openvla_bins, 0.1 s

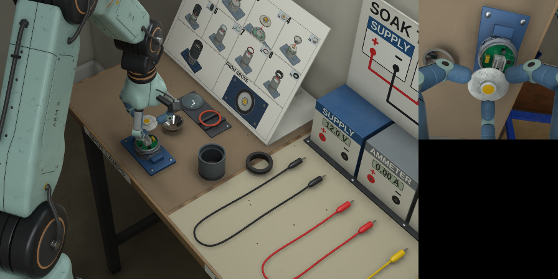R -136 -31 1522, 0 67 74, -95 23 -21, 42, tips 0 -29 133, 26 14 132, -25 14 132. Base. Camera 1169, 0 -68 -73

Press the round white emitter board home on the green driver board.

128 132 126 128 125 125 49 128 128 128 128 128 128 128 128 128 128 128 128
